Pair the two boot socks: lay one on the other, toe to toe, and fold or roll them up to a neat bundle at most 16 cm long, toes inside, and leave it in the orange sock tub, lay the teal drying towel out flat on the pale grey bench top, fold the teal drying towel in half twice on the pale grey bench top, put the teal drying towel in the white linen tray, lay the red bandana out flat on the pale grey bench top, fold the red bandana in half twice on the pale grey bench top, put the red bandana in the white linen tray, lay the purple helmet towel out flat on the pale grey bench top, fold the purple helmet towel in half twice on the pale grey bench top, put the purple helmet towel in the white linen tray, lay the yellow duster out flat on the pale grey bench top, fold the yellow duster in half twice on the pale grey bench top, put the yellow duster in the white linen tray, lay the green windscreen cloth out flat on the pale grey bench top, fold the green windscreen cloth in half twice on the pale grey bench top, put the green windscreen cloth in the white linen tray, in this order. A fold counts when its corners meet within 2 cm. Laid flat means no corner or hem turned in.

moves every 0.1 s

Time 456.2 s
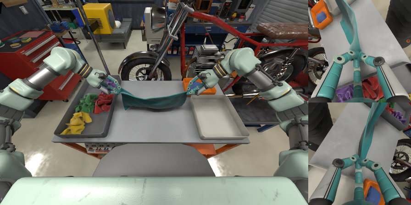C552 R545601348437578501501499600000t500490648i496505644m493501647e619575291 L447601349562578500499501400004t500506647i511499647m496488646e373571291 E500552

R500463528499500505500 L500462527499500495500
R500463528500500504500 L500463527500500496500
R500463527500500504500 L500464527500500496500
R500463528 L500464528500500496500
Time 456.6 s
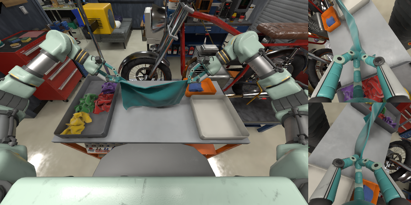C552 R545589357433575500501500600000t500490648i496505644m493501647e615569298 L447589358566575499499500400004t500506647i511499647m496488645e378565298 E500552

R500464529500500503500 L500464529500500496500
R499465530501500503500 L500465530501500497500
R499467530501500504500 L500466531501500497500
R500471525 L500472526
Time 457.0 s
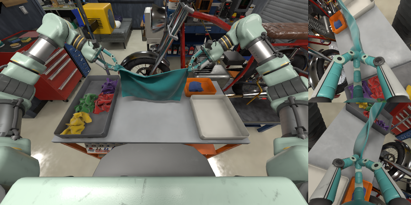C552 R545578367431572500501500600000t500490648i495505644m493501647e608562305 L447578368569572499499500400004t500506647i511499647m496488645e385558305 E500552

R501478519 L500478519500499498500
R501486510500501501500 L500486510
hold
hold
